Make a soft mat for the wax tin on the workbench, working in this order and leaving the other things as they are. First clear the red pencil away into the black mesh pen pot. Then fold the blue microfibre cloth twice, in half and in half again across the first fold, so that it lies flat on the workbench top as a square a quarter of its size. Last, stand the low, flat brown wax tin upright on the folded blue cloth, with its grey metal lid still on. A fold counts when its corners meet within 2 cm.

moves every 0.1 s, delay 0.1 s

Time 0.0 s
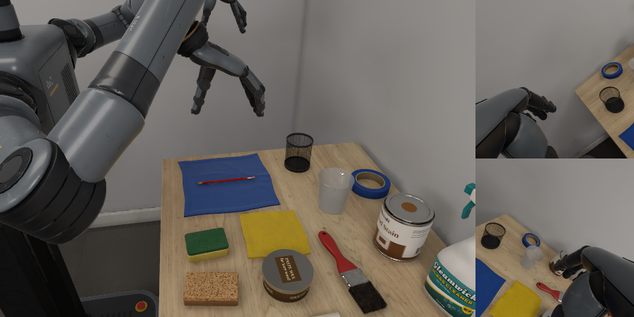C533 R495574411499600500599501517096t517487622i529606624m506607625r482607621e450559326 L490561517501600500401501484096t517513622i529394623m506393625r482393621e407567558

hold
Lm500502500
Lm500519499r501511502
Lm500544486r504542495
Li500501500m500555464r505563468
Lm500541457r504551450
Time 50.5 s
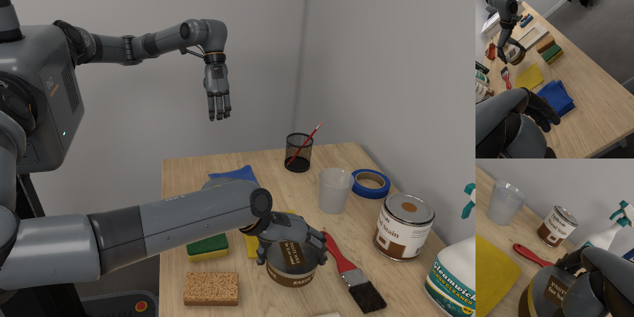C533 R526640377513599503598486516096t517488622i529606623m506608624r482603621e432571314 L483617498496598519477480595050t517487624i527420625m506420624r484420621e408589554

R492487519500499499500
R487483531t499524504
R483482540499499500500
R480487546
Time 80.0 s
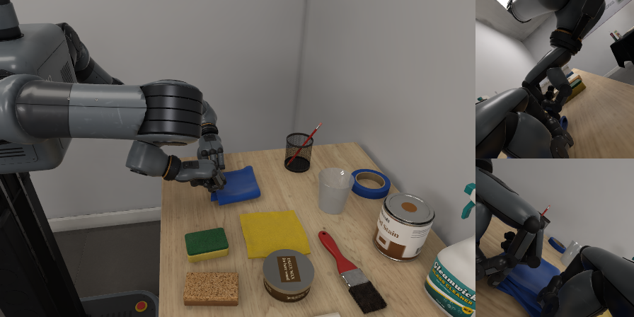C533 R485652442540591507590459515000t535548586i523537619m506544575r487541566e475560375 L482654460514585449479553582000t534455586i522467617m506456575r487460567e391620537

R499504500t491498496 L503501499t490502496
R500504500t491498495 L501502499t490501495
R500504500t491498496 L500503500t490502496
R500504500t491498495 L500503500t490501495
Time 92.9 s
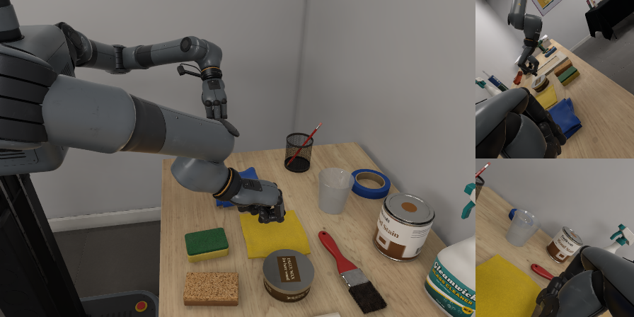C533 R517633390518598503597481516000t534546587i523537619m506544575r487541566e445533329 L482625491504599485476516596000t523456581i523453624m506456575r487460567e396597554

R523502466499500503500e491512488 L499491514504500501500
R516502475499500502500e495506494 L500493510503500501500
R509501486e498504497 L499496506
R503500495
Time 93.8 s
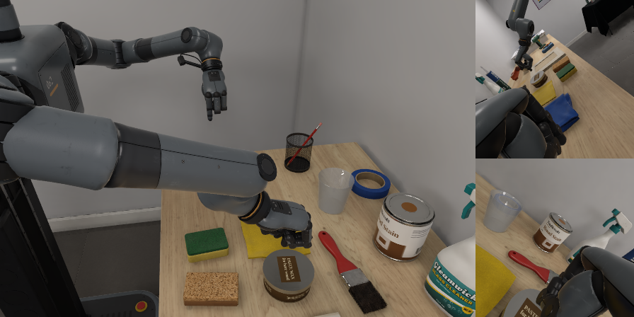C533 R526633376514599502598486516000t534546587i523537619m506544575r487541566e440539324 L482622497502599490475511596000t523456581i523453624m506456575r487460567e396593556

R500500500t494491518i504545509m500507517r500500509
Rt490469534i507570502m500535537r499515534
Rt488437533i508580489m500565535r496556546
Rt486424505i506559478m500575514r493584527
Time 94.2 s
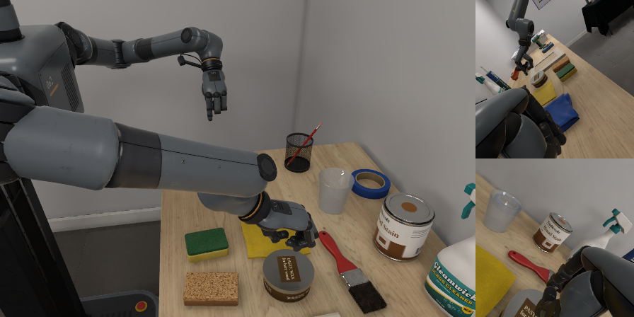C533 R526633376514599502598486516026t529532613i527587628m506562605r487546590e440539324 L482622497502599490475511596000t523456581i523453624m506456575r487460567e397593556

Rt491447489i503527483m500551497r494569505
Rt494473485i501512490m500523493
Rm500510495r499514493
Rr499508496
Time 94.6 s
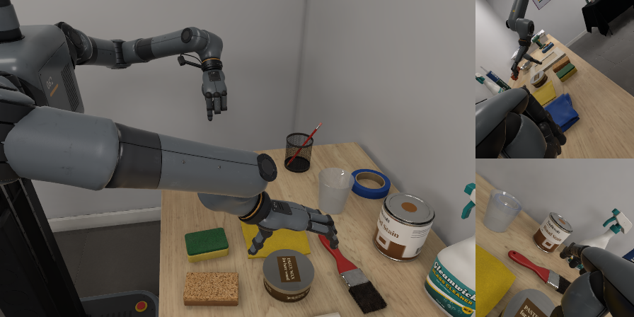C533 R526633376514599502598486516096t518469612i532629608m506626610r480624608e440539324 L482622497502599490475511596000t523456581i523453624m506456575r487460567e397593556

Rt499496496 Li500499500
Lt500499505i501492502m500500503
Rm500501500 Lt498506526i502474505m500497519r500501511
Lt495529541i504457504m500476541r500491535
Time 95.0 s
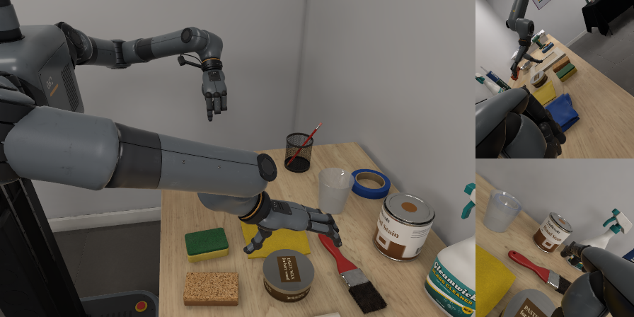C533 R526633376514599502598486516096t517463607i532630606m506631607r480631604e440539324 L482622497502599490475511596000t523455584i524448625m506456577r487460567e397593556

Lt494553534i505452498m500453543r497458552
Lt496548517m500442528r496441542
Lt498531501i502482495m500464509r495446518
Lt499512497m500481500r498473501
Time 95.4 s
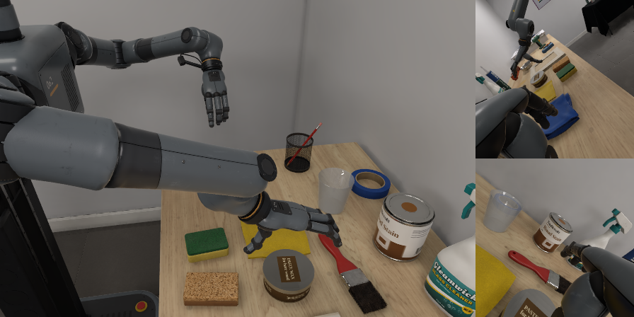C533 R526633376514599502598486516096t517463607i532630606m506631607r480631604e440539324 L482622497502599490475511596087t517506624i529399625m506405625r484414623e397593556

Lm500492499r499486498
Lt500502499m500495500
hold
hold
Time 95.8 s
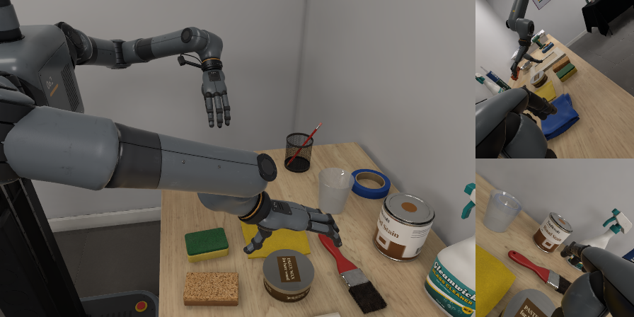C533 R526633376514599502598486516096t517463607i532630606m506631607r480631604e440539324 L482622497502599490475511596096t517513622i529397625m506393625r482393621e397593556

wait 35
R500510500t500503501i500496503m500496503r500496503
R500520500t500506506i499490508m500491508r501490508
R500524500t500512509i499488510m500488510r501488509
R501524500t500508507i500498502m500498501r501494504
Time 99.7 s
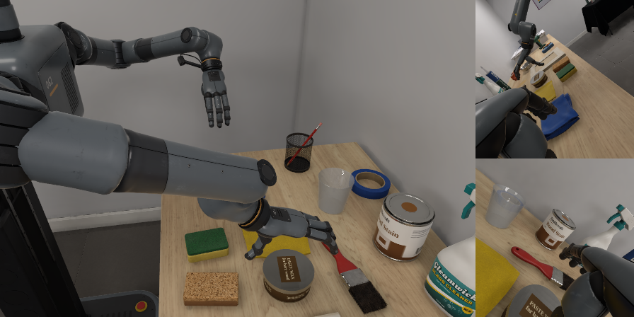C533 R526639376514599502598486516096t517468611i531624612m506626612r480624610e442540325 L482622497502599490475511596096t517513622i529397625m506393625r482393621e397593556

R500524500t500509506i500495502m500497501r500496503
R499523500t500501501i500497502m500497503
R500520500500500500500t500500499m500496504
R500517500t500500499i500501500m500501500
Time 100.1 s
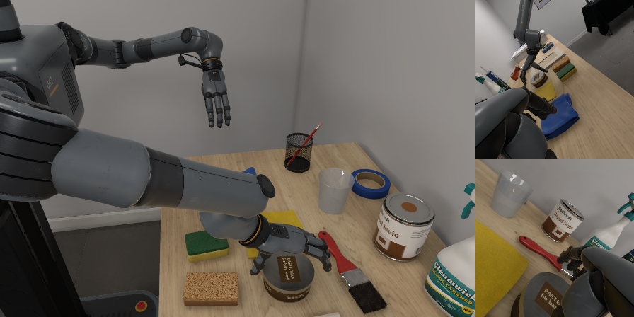C533 R526649376514599502598486516096t517476617i530618616m506620617r481619614e447545326 L482622497502599490475511596096t517513622i529397625m506393625r482393621e397593556

R500510499t500508504i500496502m500498500
Rt500505503i500498501m500499500r500496502
Ri500498501m500498501r500496503
hold
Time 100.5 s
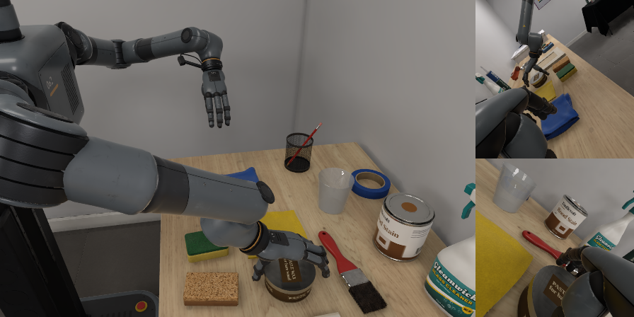C533 R526653376514599502598486516096t517479619i530616617m506619617r481616615e449548327 L482622497502599490475511596096t517513622i529397625m506393625r482393621e397593556

Rt500496497i500501500r500502499
Rt500507502i500498501m500498502r500497502
Rt500507503i499493505m500492506r501491504
Rt500494497i499489506m500488506r501487505
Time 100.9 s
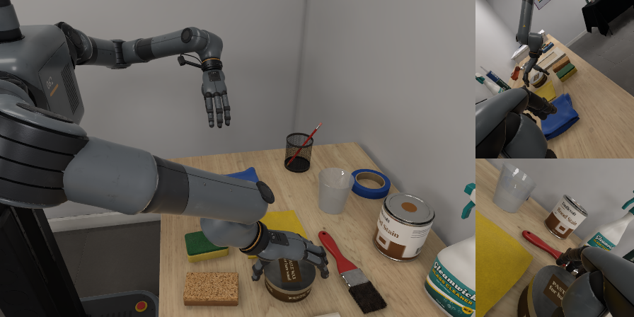C533 R527653376514599502598486516096t517481619i530615618m506617619r481614617e449548327 L482622497502599490475511596096t517513622i529397624m506393625r482393621e397593556

Ri499488506m500487505r501488503
Ri499495502m500488502
Ri500501500m500496501r500498500
Rt500504502i500498501m500503500r500502500
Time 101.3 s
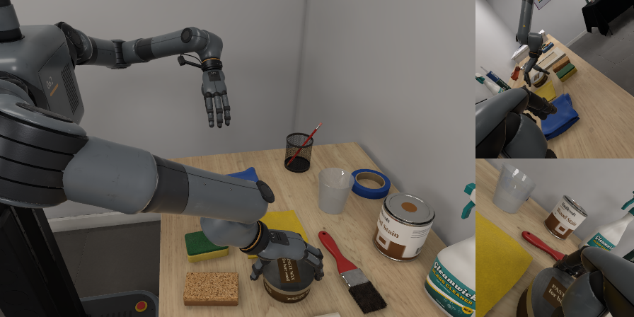C533 R527653376514599502598486516096t517474616i529605624m506603624r483601621e449548327 L482622497502599490475511596096t517513622i529397624m506393625r482393621e397593556

Rt500514506i500493502m500502500
Rt500523508i499486503m500497500
Rt499518506i499489502m500496500
Ri499489503m500494501r500496501
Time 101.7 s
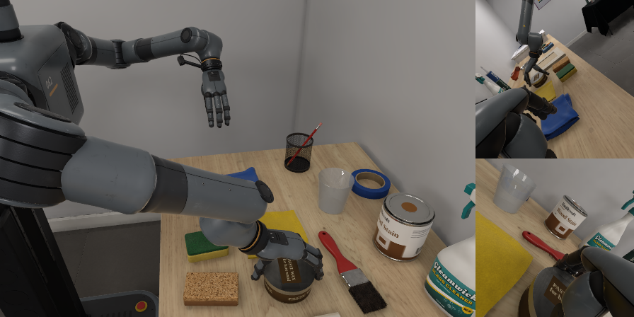C533 R526653376514599502598486516096t517480618i529604624m506607624r482604621e449548327 L482621497503599490475511596096t517513622i529397624m506393625r482393621e397593556

Ri499488503m500491501
Rt500516506
Rt500517507i499486504
hold
hold
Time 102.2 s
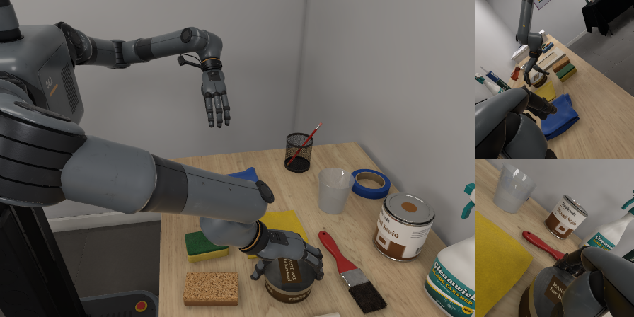C533 R526652376514599502598486516096t517479618i529605624m506607624r482604621e449548327 L482622497502599490475511596096t517513622i529397624m506393625r482393621e397593556

hold
Rt500515504i499486503m500492501r500496501
hold
hold
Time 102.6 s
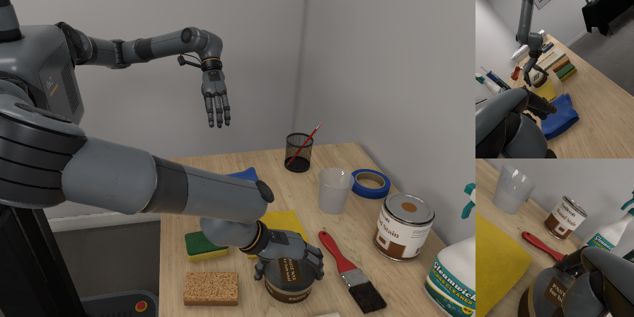C533 R527652376514599503598485516096t517484620i529603624m506605624r482602622e448548327 L482622497502599490475511596096t517513622i529397624m506393625r482393621e397593556

R500494500
R500486500
R501478500t498509502i499486503m500491501r500495501
R500474500
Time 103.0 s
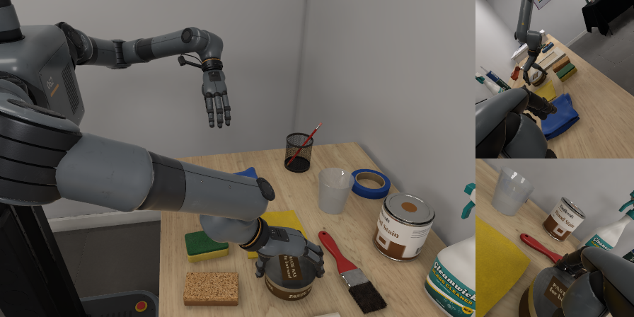C533 R526649376514599502598486516096t518486621i529603624m506606624r482603622e447546326 L482622497502599490475510596096t517513622i529397624m506393625r482393621e397593556

R499477501
R499483501e495490500
R500491500
Rt497508502i500486503m500490501
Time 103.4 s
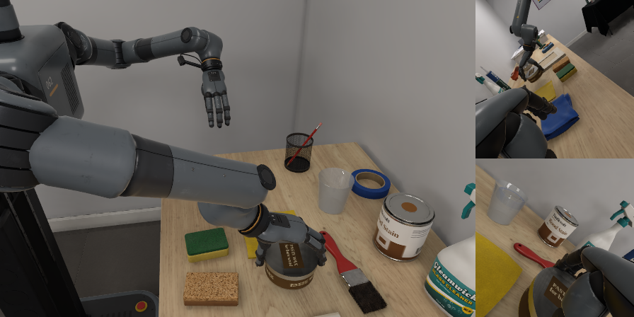C533 R526641376514599502598486516096t518486621i529603624m506606625r482603622e444542325 L482622497502599490475511596096t517513622i529396624m506393625r482393621e397593556

hold
hold
hold
Rt499508502i500487503r500494501
hold
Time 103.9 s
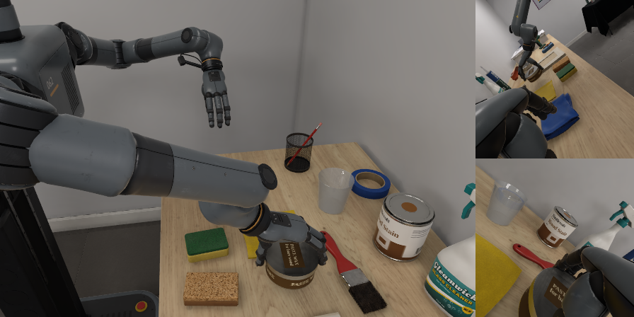C533 R527640376514599502598486516096t516485621i529602624m506605625r482603622e444541325 L482622497502599490475511596096t517513622i529396624m506393625r482393621e397593556

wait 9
Rt499507502i500486503m500490501r500494501
hold
hold
hold
Ri500487503r500494501
hold
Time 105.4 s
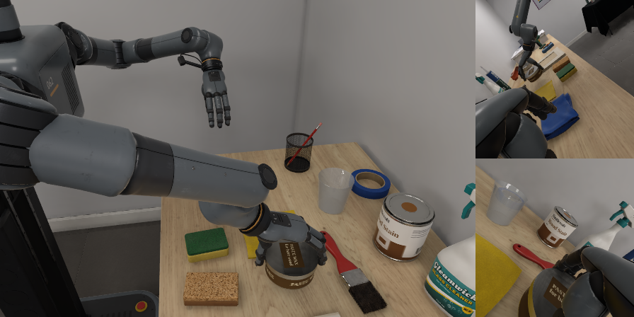C533 R527641376514599502598486516096t516484620i529602625m506605625r482602622e444541325 L482622497502599490475511596096t517513622i529396624m506393625r482393621e397593556

hold
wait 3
Ri500487503r500494501
Ri500487503r500494501
Ri500487503r500494501
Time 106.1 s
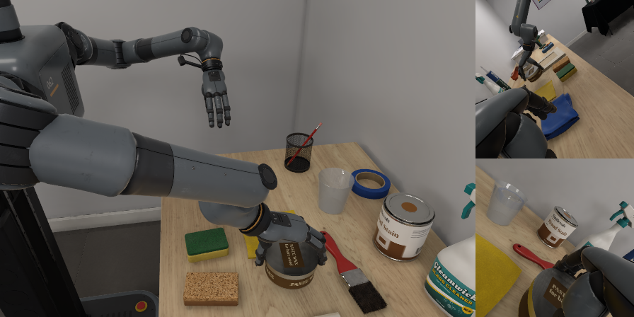C533 R527641376514599502598486516096t516484620i529602625m506604625r483602622e444541325 L482622497502599490475511596096t517513622i529395624m506393625r482393621e397593556

Ri500487503r500494501
Ri500487503r500494501
Ri500487503r500494501
Ri500487503r500494501
Rt500509503i500487503m499492501r499494501
Ri500487503m499492501r499494501
Ri500487503m499492501r499495501
R499498502t499510503i500488503m499493501r499495501
R496492510i500488502r499496501
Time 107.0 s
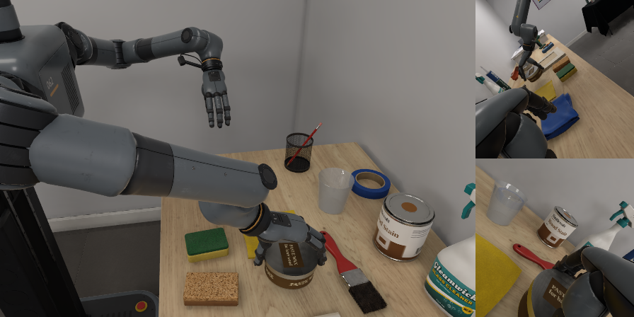C533 R527641376514599502598486516096t517481620i529601625m506604625r483601622e444541325 L482622497502599490475511596096t517513622i529395624m506393625r482393621e397593556

R493486520i500488502m499493500r499496501
R489482532t499510503i500488503r499495501
R485483541i500489503r499495501
R484488547i500488503m499492501r499495501
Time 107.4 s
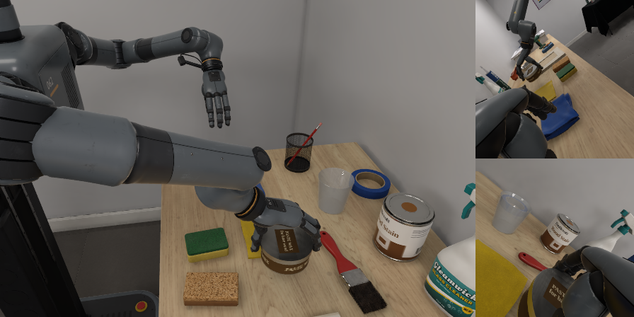C533 R524636384514599502598486516096t517483620i529602625m506604625r483601622e444540326 L482622497502599490475510596096t517513622i529395624m506393625r482393621e397593556

R483494550i500487503m499492501r499496501e522496521
R483498550i500487503m499492501r499496501e525497525
R483499550i500487503r499496501e525499527
R482500550i501488503r499496501e526502532
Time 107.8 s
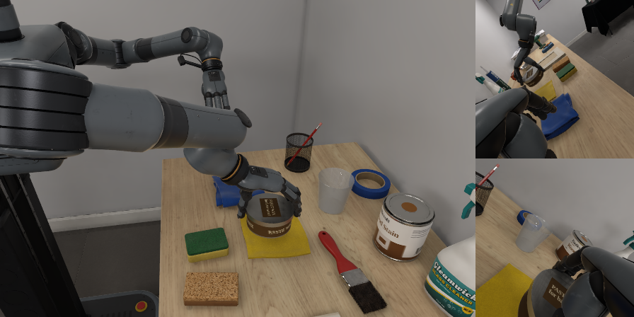C533 R517633405514599502598486516096t517483620i529602625m506604626r483601622e453538334 L482622497502599490475510596096t517513622i529395624m506393625r482393621e396593556

R482500550i501488503r499496501e525502535
R482500550i501487503r499496501e523501536
R482499550501499500500i501487503r499496501e521503540
R482499550i501487502m499492500r499496501
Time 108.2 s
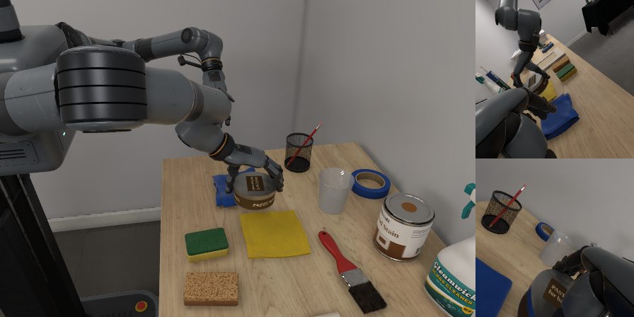C533 R509633427514599502598486516096t517483620i529602625m506604626r483601622e464539349 L482622497502599490475510596096t517513622i529395624m506393625r482393621e397593556

R483501548i501488502m499492500r499497501
R485507541i501488502m499492500r499497501
R489513531i501490503m499492501r499497501
R494520516i501490503m499492501r499497501
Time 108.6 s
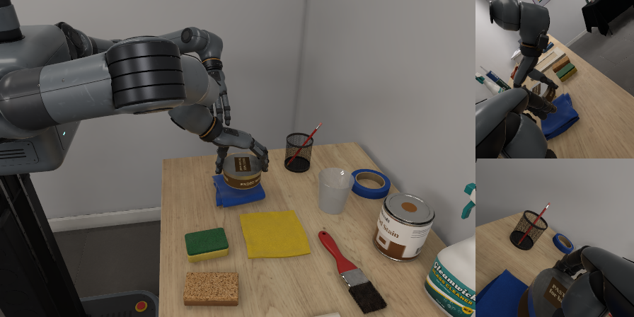C533 R502635448514599502598486516096t517483620i529601625m506604625r483602623e471542367 L482622497502599490475510596096t517513622i529395624m506393625r482393621e397593556

R498523505i501488503m499492501r499497500
R499520500i501487503m499492501r499497500
R500514499i501487503r499497500
R499511499i501488502m499492500r499496501
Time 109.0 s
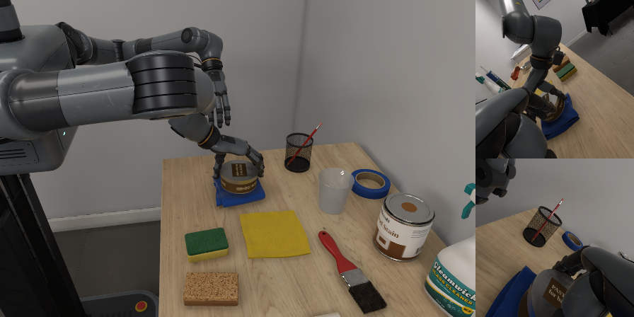C533 R501644452514599502598486516096t517483620i529602625m506604626r483602622e474549374 L482622497502599490475510596096t517513622i529395624m506393625r482393621e397593556

R499508500i501488502m499492500r499496501
R500504500i501488502m499492500r499496501
Ri501489503m499492501r499496501
Ri501490503m499492501r499496501
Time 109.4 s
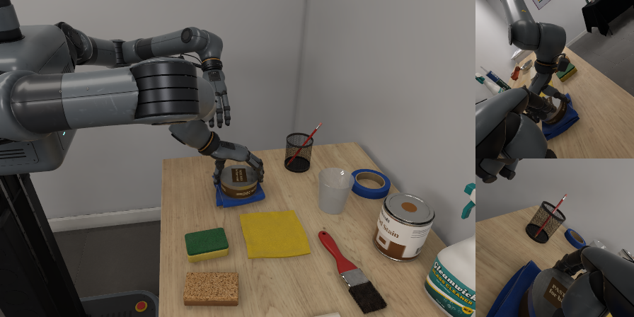C533 R501648452514599502598486517096t517483620i529601625m506604625r483602622e474551374 L482622497502599490475511596096t517513622i529395624m506393625r482393621e397593556

Ri501489503m499492501r499496501
Ri501486503m499492501r499497501
Ri501486503m499492501r499497501
Ri501487503m499492501r499497501
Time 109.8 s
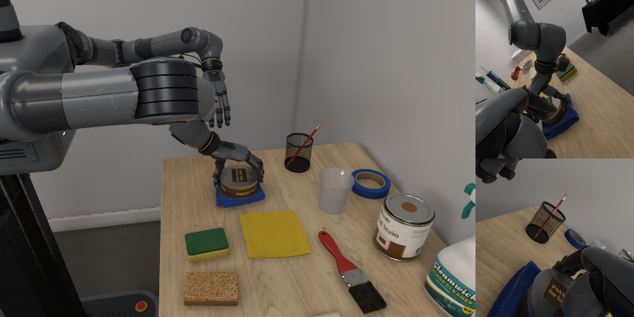C533 R501648452514599502598486517096t517483620i529603625m506604626r483602623e474551374 L482622497502599490475511596096t517513622i529395624m506393625r482393621e397593556

Ri501488502m499492500r499497501
Ri501488502m499492500r498497500
Ri501488502m499492500r498497500
Ri501489503m499492501r498496501
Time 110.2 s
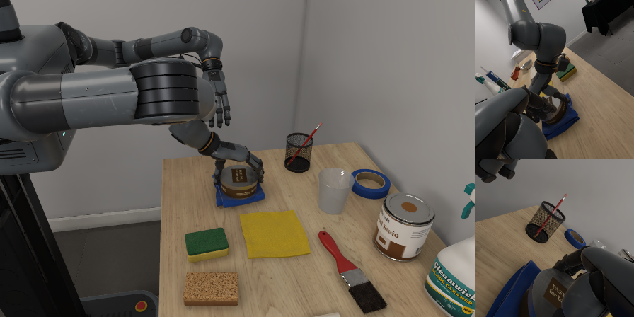C533 R501648452514599502598486517096t517483620i529601625m506604625r482602623e474551374 L482622497502599490475511596096t517513622i529395624m506393625r482393621e397593556

R500501500500501500500t499508502i501492502m499493501r499497501
Rt500503501i500496501m500497500r500499500
Rt500499500i500499500m500501500r500501500
Rt500497498i500500501r500501500
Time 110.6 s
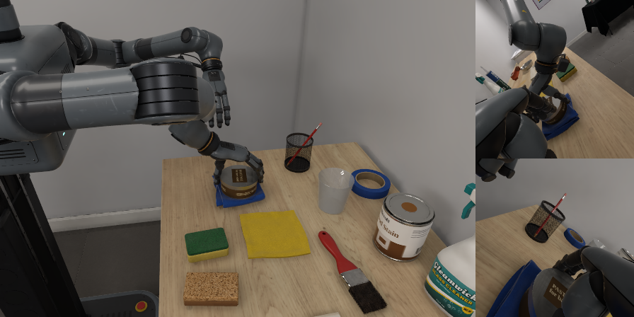C533 R501648452514599502598486516096t517485621i529603624m506605625r482603622e475551375 L482622497502599490475511596096t517513622i529395624m506393625r482393621e397593556

Rt500498498i500500501m500501499r500501499
Rt500498499i500501500m500502499r500502499
Rt500496497i500504498m500505497r499506497
Rt500491496i501513493m500511494r499509495
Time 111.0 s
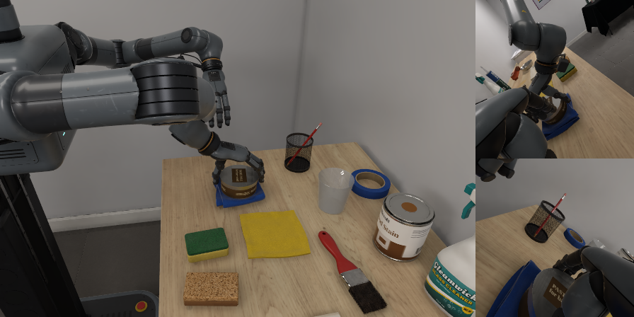C533 R501648452514599502598486516096t517480618i529604624m506607624r482604622e474551375 L482622497502599490475511596096t517513622i529395624m506393625r482393621e397593556

Rt500492496i502515490m500510494r499508495
Rt500496498i502515488r499509495
Rt500502501i501506495m500503498
Ri500499500
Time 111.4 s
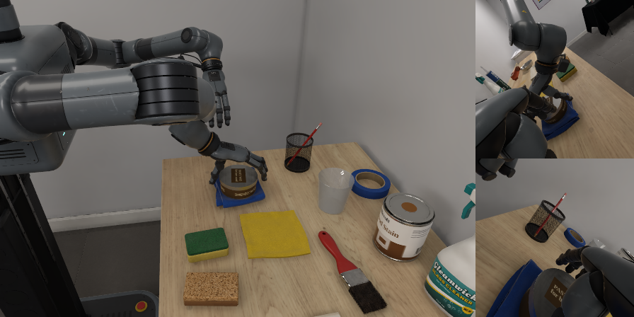C533 R501648452514599502598486516096t517473615i530619616m506618618r481614616e475551375 L482622497502599490475511596096t517513622i529395624m506393625r482393621e397593556

Rr500502499
hold
hold
hold
R500490500
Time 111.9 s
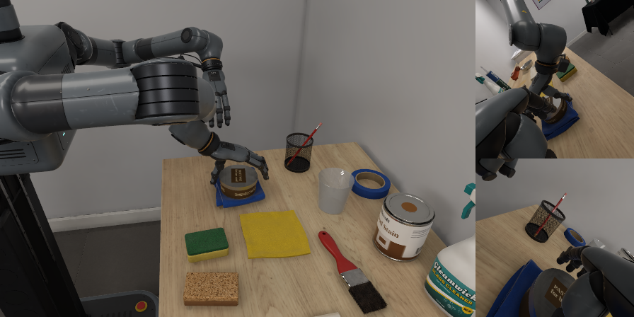C533 R501648452514599502598486516096t517475616i530618616m506619618r481619614e475551375 L482622497502599490475511596096t517513622i529395624m506393625r482393621e397593556

R500480500
R499472499
R497468496
R493466490
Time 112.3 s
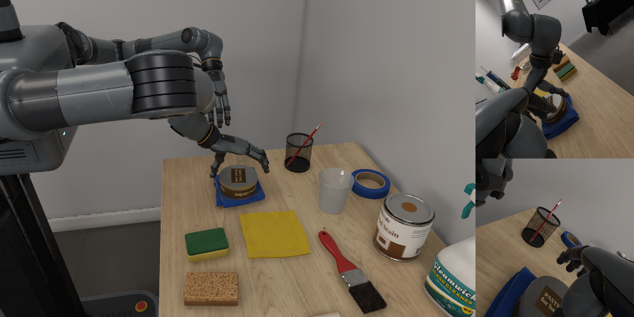C533 R501641452514599502598486516096t517475616i530618616m506619618r481619614e473547372 L482622497502599490475511596096t517513622i529395624m506393625r482393621e397593556

R489467484
R484470476
R479473471
R478476470
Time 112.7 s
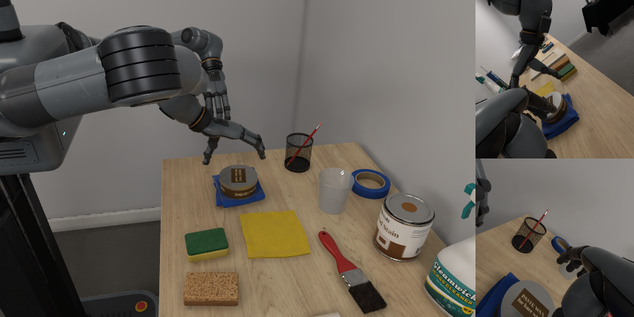C533 R496626445514599502598486516096t517475616i530618616m506619618r481619614e469537363 L482622497502599490475511596096t517513622i529395624m506393625r482393621e397593556

R481478472
R486483479
R490489486e487491485
R495495493
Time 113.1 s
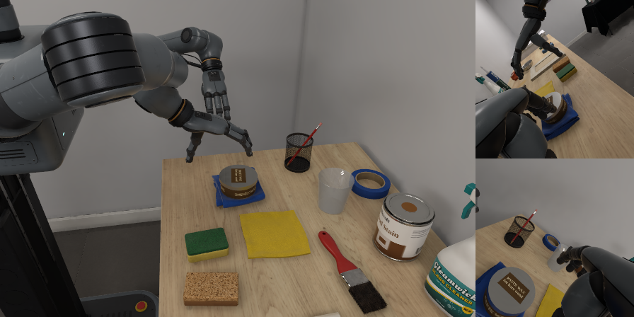C533 R488617434514599503598486516096t517475616i530618616m506619618r481619614e460531349 L482621497502599490475511596096t517513622i529395624m506393625r482393621e397593556

hold
hold
hold
hold
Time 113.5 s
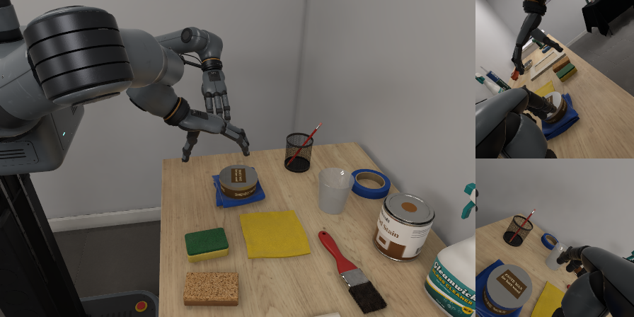C533 R486615432514599502598486516096t517475616i530618616m506619618r481619614e458530347 L482622497502599490475511596096t517513622i529395624m506393625r482393621e397593556

hold
hold
hold
hold
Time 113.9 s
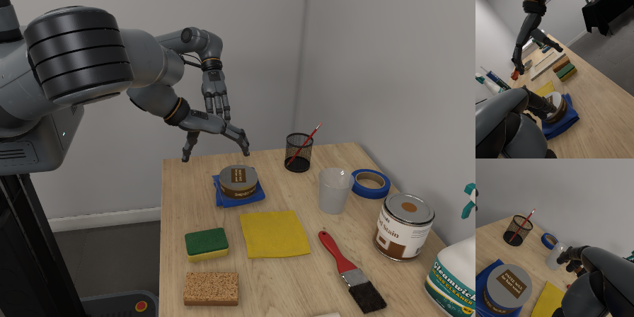C533 R486616432514599502598486516096t517475616i530618616m506619618r481619614e459530347 L482622497502599490475511596096t517513622i529395624m506393625r482393621e397593556

hold
hold
hold
